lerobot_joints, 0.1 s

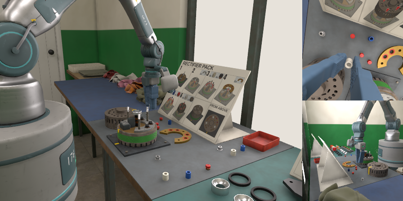R joints -43 45 101 0 34 -161, 444 380 85, 1 0 -100, 40 -92 0, 16. Torso joints 255. Camera 328 -631 399, 10 96 -27, 99 -11 0
{"j1.pos": -42.7, "j2.pos": 44.5, "j3.pos": 101.2, "j4.pos": -0.4, "j5.pos": 33.8, "j6.pos": -160.7, "grip.pos": 18, "t1.pos": 255.0}

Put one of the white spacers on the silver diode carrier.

{"j1.pos": -42.2, "j2.pos": 38.6, "j3.pos": 106.8, "j4.pos": -0.4, "j5.pos": 34.4, "j6.pos": -161.4, "grip.pos": 12, "t1.pos": 255.0}
